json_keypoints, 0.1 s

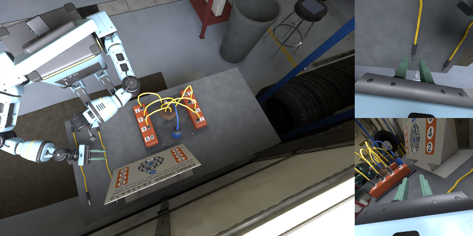R 597 -114 95, 54 83 -12, 78 -55 -30, 29. L 407 -91 83, -24 2 -97, -29 -95 6, 28. Base. Camera 899 117 1071, -25 23 -94, 56 83 6
{"right": {"points": [532.0, -213.7, 108.6, 578.3, -100.6, 101.8, 616.2, -127.5, 87.3]}, "left": {"points": [436.1, -92.3, 199.5, 400.4, -113.7, 84.4, 414.5, -67.4, 81.7]}, "base": [0.0, 0.0, 0.000]}

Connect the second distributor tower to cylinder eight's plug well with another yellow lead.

{"right": {"points": [542.4, -231.0, 111.8, 591.0, -118.6, 111.3, 627.6, -145.0, 93.1]}, "left": {"points": [441.4, -100.2, 189.8, 408.0, -118.2, 73.4, 418.5, -70.9, 73.1]}, "base": [0.0, -0.2, 0.000]}
